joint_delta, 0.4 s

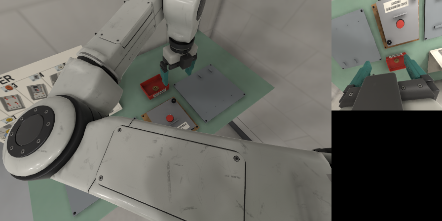R joints -48 79 86 111 -81 -98 123, 730 -54 188, 0 0 -100, 10 100 0, 94. Torso joints 508. Base. Head -34 64. Camera 493 160 540, 36 -25 -90, -57 -82 0

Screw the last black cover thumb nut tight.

done
